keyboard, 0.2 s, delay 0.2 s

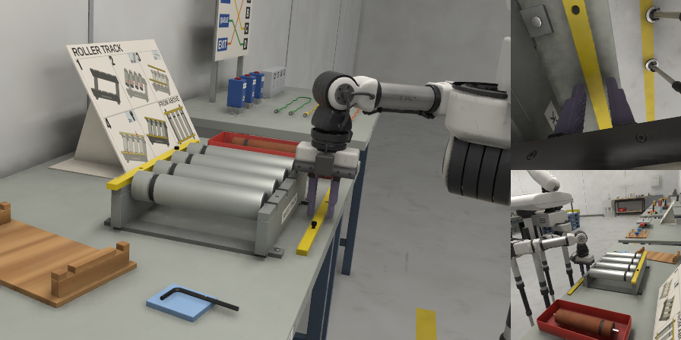R 155 357 1049, 0 100 0, 97 0 -25, 26. Base. Camera 377, 2 27 96, 100 -9 0

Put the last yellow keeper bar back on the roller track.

> x26
